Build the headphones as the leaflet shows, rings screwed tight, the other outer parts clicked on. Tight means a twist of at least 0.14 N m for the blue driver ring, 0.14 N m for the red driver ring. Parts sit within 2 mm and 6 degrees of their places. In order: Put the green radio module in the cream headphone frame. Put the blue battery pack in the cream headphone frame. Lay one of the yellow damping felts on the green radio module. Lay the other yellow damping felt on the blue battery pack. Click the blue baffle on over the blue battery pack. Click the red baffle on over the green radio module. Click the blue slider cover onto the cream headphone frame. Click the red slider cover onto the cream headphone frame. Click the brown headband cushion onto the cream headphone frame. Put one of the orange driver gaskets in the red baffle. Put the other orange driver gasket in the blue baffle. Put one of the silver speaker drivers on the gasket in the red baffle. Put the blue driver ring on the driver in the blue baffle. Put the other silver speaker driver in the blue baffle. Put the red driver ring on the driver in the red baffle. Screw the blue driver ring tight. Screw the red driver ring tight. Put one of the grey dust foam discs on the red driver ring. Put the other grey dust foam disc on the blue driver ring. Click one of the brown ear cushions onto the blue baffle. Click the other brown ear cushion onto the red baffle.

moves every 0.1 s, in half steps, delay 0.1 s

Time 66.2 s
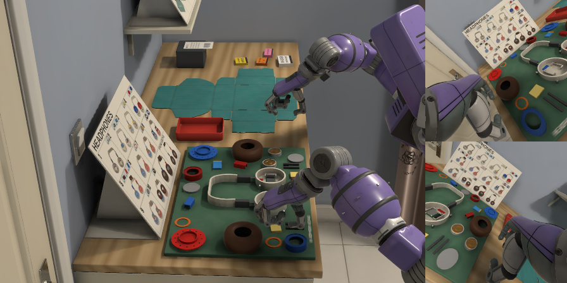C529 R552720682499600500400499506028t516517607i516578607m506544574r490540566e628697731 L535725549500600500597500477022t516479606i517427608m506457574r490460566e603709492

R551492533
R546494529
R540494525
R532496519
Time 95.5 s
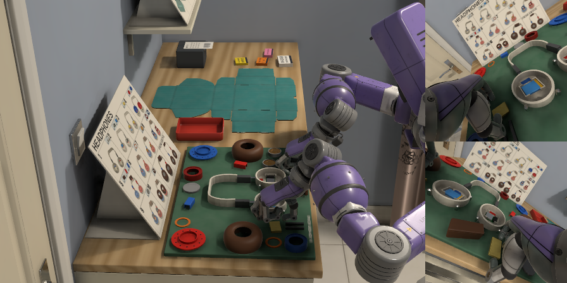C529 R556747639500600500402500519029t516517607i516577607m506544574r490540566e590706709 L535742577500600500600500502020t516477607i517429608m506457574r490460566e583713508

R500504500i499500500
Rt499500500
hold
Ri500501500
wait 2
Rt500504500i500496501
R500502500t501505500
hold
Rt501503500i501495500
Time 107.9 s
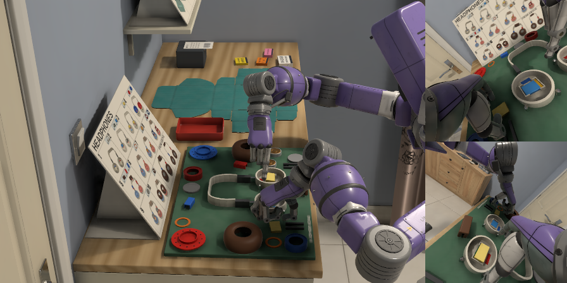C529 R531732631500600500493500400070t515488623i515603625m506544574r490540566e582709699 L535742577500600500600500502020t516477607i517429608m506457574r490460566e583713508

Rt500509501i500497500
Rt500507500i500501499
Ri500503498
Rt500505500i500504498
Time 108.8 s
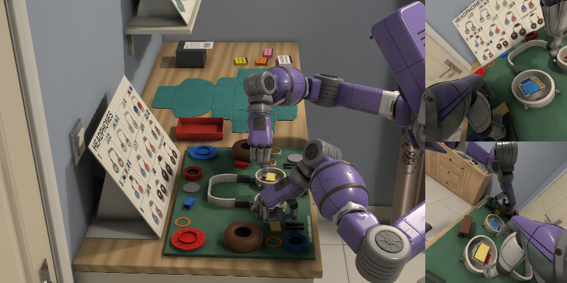C529 R531732631500600500493500400046t515508624i515595627m506544574r490540566e582709699 L535742577500600500600500502020t516477607i517429608m506457574r490460566e583713508

hold
Rt500503500
Rt500503500
hold
Rt500503500
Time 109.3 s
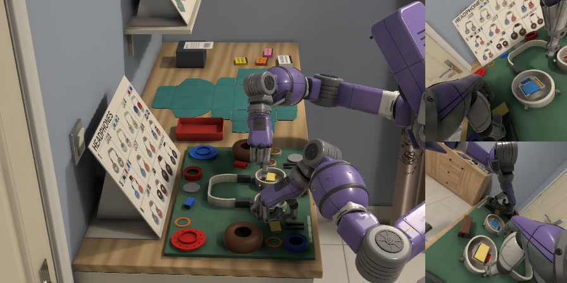C529 R531732631500600500493500400043t516515624i515601625m506544574r490540566e582709699 L535742577500600500600500502020t516477607i517429608m506457574r490460566e583713508

hold
hold
Rt500502500
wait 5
Rt500499500i500497501
Rt500503500i500493502m500500497r500500498
Rt500501500i500497500m500500501r500501500
Ri500499499m500500501r500500501
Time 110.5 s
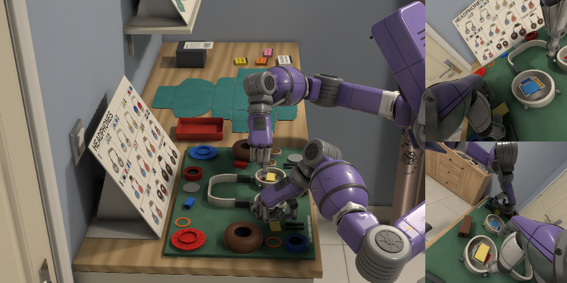C529 R531732631500600500493500400038t516518624i515598626m506544574r490540566e582709699 L535742577500600500600500502020t516477607i517429608m506457574r490460566e583713508

Rt500501500
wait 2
Ri500505498
Rt500501500i500509498
Rt500502500
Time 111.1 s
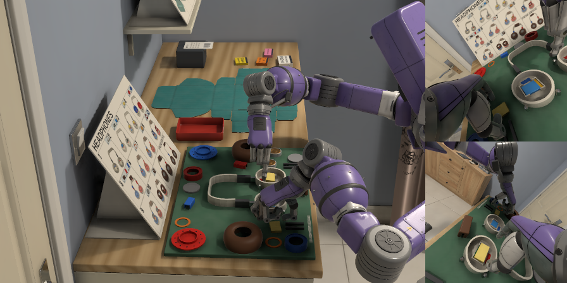C529 R531732631500600500493500400034t516520624i515593627m506544575r490540566e582709699 L535742577500600500600500502020t516477607i517429608m506457574r490460566e583713508

hold
hold
Rt500502500
hold
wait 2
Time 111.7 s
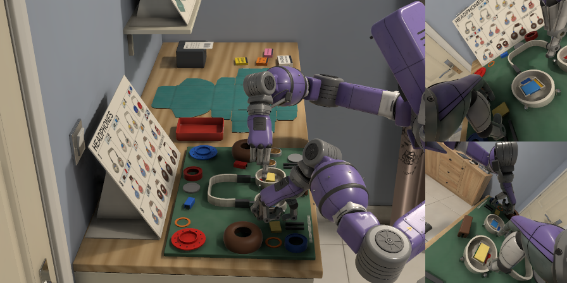C529 R531732631500600500493500400034t516523624i515601625m506544575r490540566e582709699 L535742577500600500600500502020t516477607i517429608m506457574r490460566e583713508

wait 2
Rt500499500i500497501m500500499r500500499
Rt500503499i500493502m500500497r500500497
Rt499500500i500497500m500500499r500501500
Rm500500501r500500501
hold
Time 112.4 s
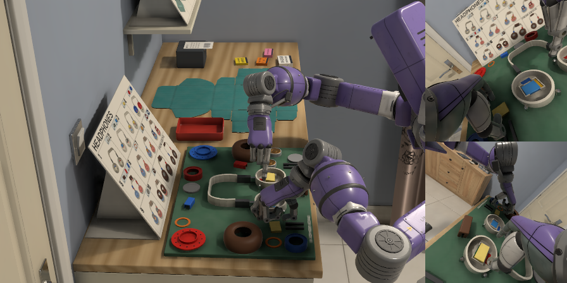C529 R531732631500600500493500400030t515524624i515595627m506544573r490540565e582709699 L535742577500600500600500502020t516477607i517429608m506457574r490460566e583713508

hold
Rt500501500
Rt500502500i499505498
Ri500509498
hold
Rt500502500i500507498
hold
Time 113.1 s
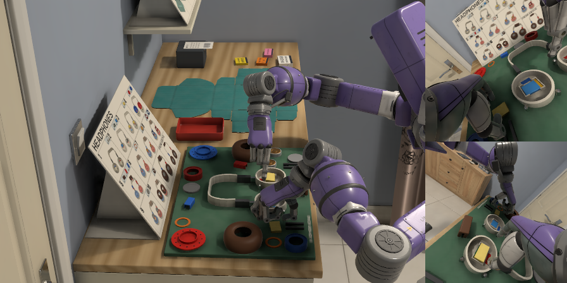C529 R531732631500600500493500400031t515525624i515599626m506544574r490540566e582709699 L535742577500600500600500502020t516477607i517429608m506457574r490460566e583713508

hold
Rt501502500
R498504501t500501500
R496508501t500501500
R496510499t500501500
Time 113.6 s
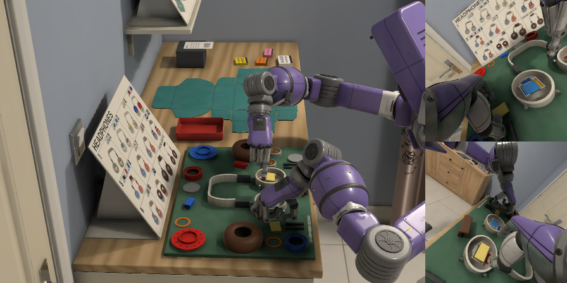C529 R531733631500600500493500400029t515527624i515599626m506544574r490540566e582709699 L535742577500600500600500502020t516477607i517429608m506457574r490460566e583713508

R496510499
R494512500t500501500
R494512500t500501500
R496512499t500501500
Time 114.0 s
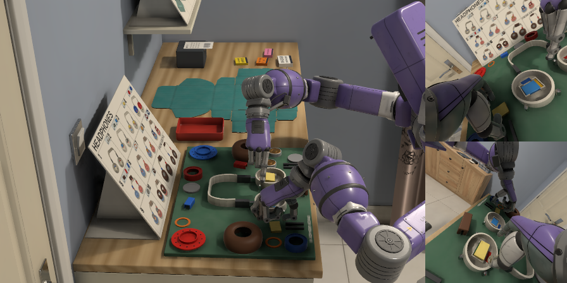C529 R530735631500600500493500400028t515528624i515599626m506544574r490540566e582710699 L535742577500600500600500502020t516477607i517429608m506457574r490460566e583713508

R498512501t500501500
R500512500t500501500
R500512500t500497500i500502499
R500512500t501502499i500497501m500500499r500500499
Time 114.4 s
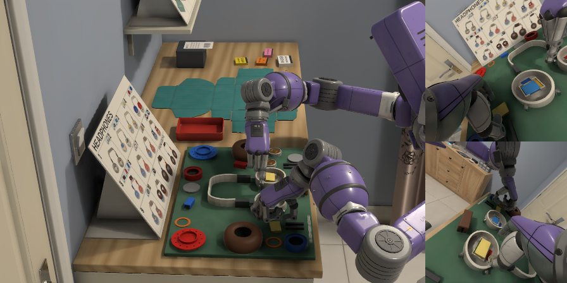C529 R529738631500600500493500400027t515529624i515599626m506544574r490540566e582711699 L535742577500600500600500502020t516477607i517429608m506457574r490460566e583713508

R500512500t500499500i500501499m500499500r500501500
R500512500t499500500i500500499m500499500r500501500e501498504
Rt499499501i500501499m500500501r500500501
Rt499500501m500501500
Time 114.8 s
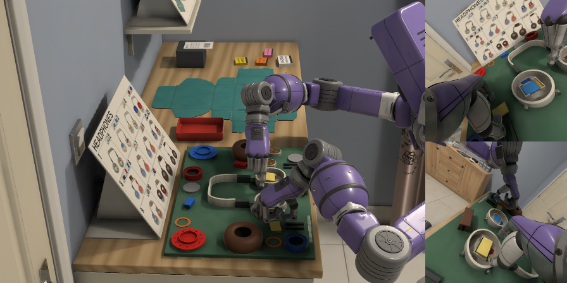C529 R529740630500600500493500400024t516530624i515595627m506543574r490541566e582712699 L535742577500600500600500502020t516477607i517429608m506457574r490460566e583713508

Ri500503498
Rt500502500i500504498r500500499
Rt500503500i500509498
hold
Rt500502500
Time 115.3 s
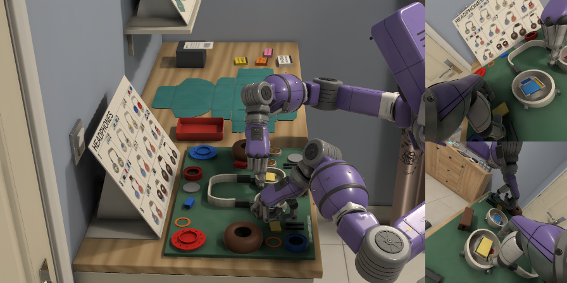C529 R529740630500600500493500400023t515531625i515597626m506544574r490540566e582712699 L535742577500600500600500502020t516477607i517429608m506457574r490460566e583713508

Rt500503500
hold
Rt500503500
Rt500503500
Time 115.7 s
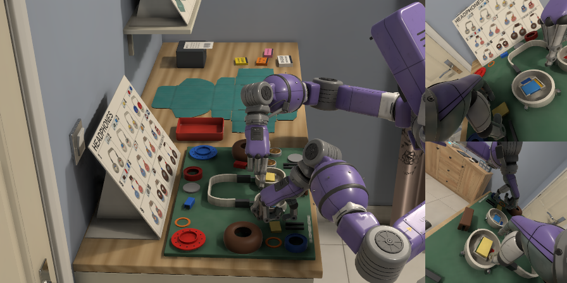C529 R529740630500600500493500400023t516534625i515601625m506544574r490540566e582712699 L535742577500600500600500502020t516477607i517429608m506457574r490460566e583713508

hold
Rt500499500i499500500
Rt500503498i500495501m500500499r500500499
Rt499501500i500499500m500499500r500500501
Ri500497500r500500501
Ri500497500m500500501r500500501
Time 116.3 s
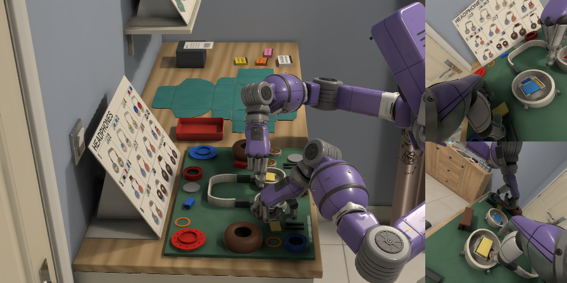C529 R529740630500600500493500400017t516538624i515598626m506544574r490540565e582712699 L535742577500600500600500502020t516477607i517429608m506457574r490460566e583713508

Rt500501500i500496500
Ri500496500
hold
Ri500497500
Ri500497500
Ri500497500
Ri500497500
Rt500498500i500497500
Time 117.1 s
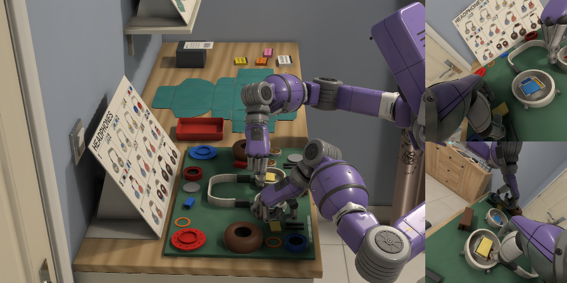C529 R529740630500600500493500400013t515538624i515589626m506544575r490540566e582712699 L535742577500600500600500502020t516477607i517429608m506457574r490460566e583713508

Ri500497500
Ri500497500
Rt500498500i500497500
Rt500498500i500497500
Rt500500499i500499500m500500499
Rt501505498i500495500m500500497r500500498
Rt501507498i500494500r500500497
Rm500500497r500500497
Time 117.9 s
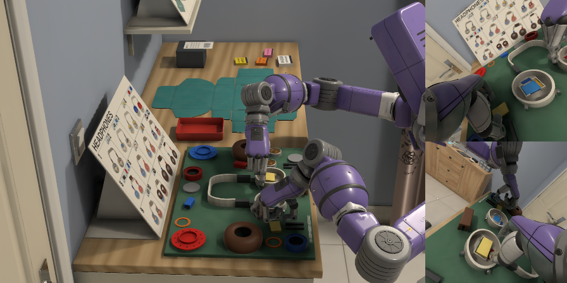C529 R529740630500600500493500400013t515537624i515586626m506544574r490540566e582712699 L535742577500600500600500502020t516477607i517429608m506457574r490460566e583713508

Rm500500497r500500497
Rm500500497r500500497
Rm500500497r500500497
Ri501495500m500500497r500500497
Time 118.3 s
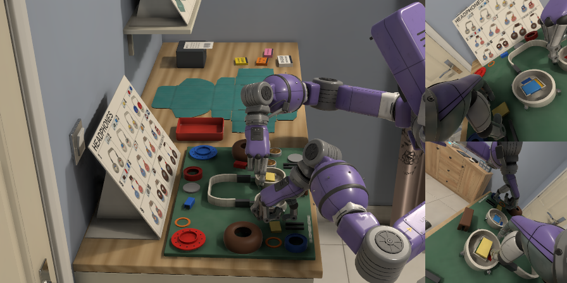C529 R529740630500600500493500400007t516542622i515585626m506544570r490540562e582712699 L535742577500600500600500502020t516477607i517429608m506457574r490460566e583713508

Rm500500497r500501497
Rm500500497
Rt500501500i500495500
Rm500501498r500501499
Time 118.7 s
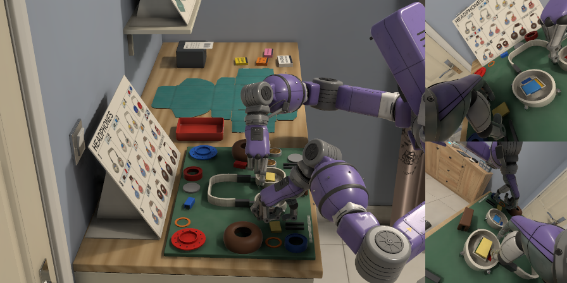C529 R529740630500600500493500400007t516542622i516585626m506544566r490541558e582712699 L535742577500600500600500502020t516477607i517429608m506457574r490460566e583713508

hold
hold
hold
Ri500495500
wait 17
R502502499
R504502499
R506502498t500501500i501495500
R505502496i501495500
